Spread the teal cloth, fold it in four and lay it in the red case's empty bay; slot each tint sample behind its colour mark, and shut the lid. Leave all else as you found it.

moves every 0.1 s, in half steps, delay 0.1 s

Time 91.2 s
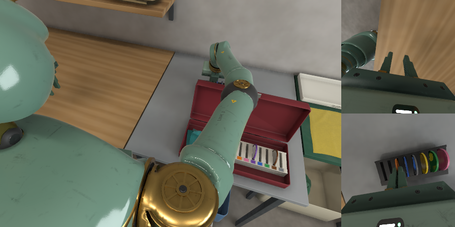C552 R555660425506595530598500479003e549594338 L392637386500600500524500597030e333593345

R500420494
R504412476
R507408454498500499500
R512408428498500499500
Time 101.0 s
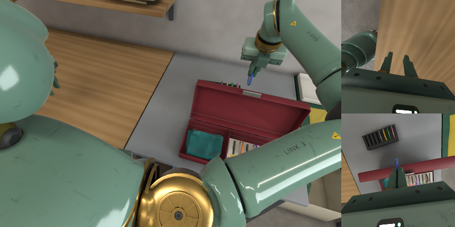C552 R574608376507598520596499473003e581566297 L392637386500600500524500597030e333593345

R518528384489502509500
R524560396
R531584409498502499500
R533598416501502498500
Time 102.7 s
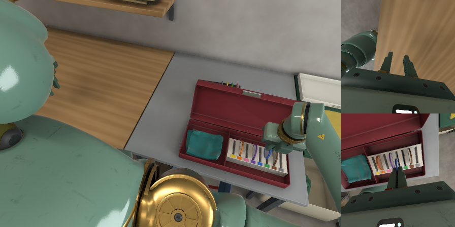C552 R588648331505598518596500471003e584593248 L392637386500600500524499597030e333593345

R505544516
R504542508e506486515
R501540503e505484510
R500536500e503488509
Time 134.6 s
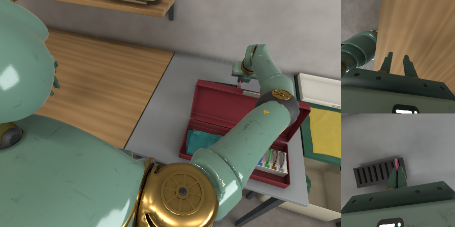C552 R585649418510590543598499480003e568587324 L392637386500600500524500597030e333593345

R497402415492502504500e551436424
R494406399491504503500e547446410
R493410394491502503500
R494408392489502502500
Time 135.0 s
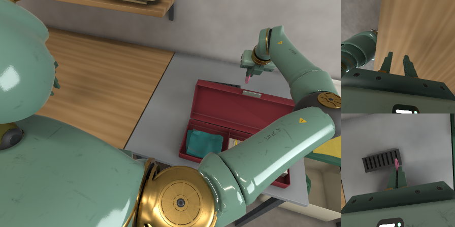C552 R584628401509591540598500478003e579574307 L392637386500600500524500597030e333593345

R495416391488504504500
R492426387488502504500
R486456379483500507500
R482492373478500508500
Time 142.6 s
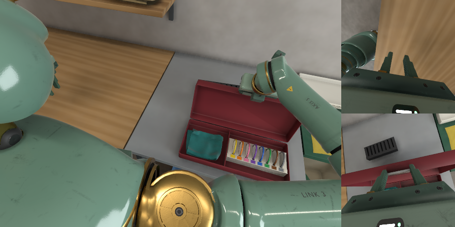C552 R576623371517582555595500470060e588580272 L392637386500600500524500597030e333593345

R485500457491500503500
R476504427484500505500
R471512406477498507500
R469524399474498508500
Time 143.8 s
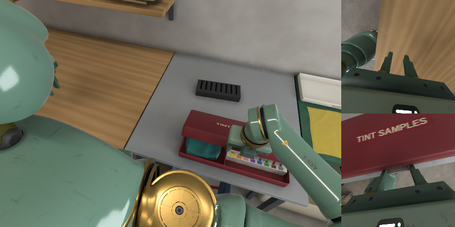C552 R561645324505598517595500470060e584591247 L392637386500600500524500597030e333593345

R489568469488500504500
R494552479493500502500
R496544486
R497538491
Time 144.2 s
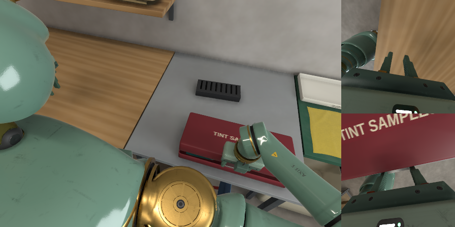C552 R559660318503599510596500471060e584590246 L392637386500600500524500597030e333593345

R496532492e505490510
R497522495
hold
hold
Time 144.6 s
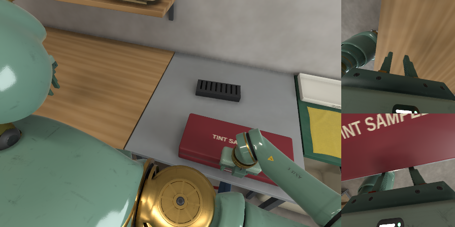C552 R559664317503599511596500470056e584589248 L392637386500600501524499597030e333593345

hold
R499510496497500501529
R497484491
R501448484
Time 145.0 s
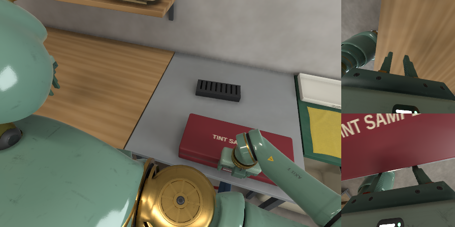C552 R559664316503599510596500470085e584589247 L392638386500600500524500597030e333593345

R521418469
R546412458
R562422455e463502428
R565438457e465504440
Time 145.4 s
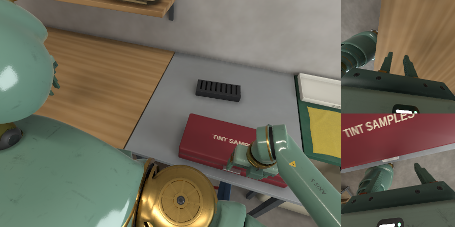C552 R565647309503599510596500470085e579589235 L392637386500600500524500597030e333593345

R551456467
R534470480
R518484489
R508494494
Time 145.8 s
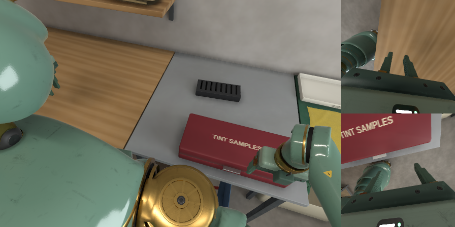C552 R575639303503599510596500470085e574589226 L392637386500600500524500597030e333593345

hold
hold
hold
hold
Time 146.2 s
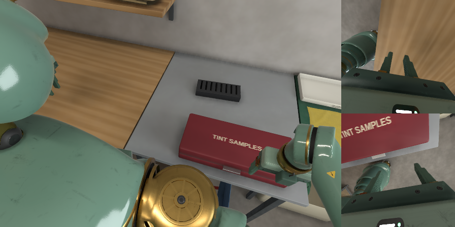C552 R576638303503599510596500470085e574589226 L392637386500600500524500597030e333593345

hold
hold
hold
hold
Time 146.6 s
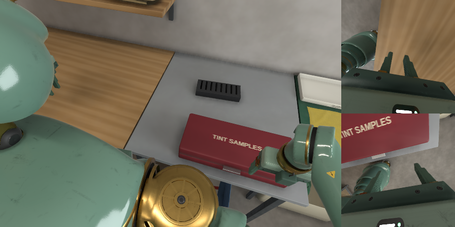C552 R576638303503600510596500470085e574589226 L392637386500600500524500597030e333593345

hold
hold
hold
hold
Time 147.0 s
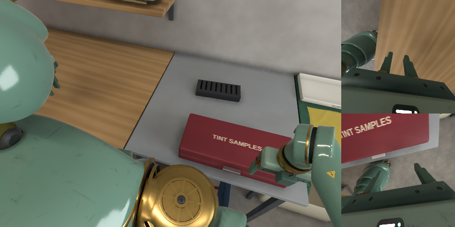C552 R576638303503600510596500470085e574589226 L392637386500600500524500597030e333593345

done
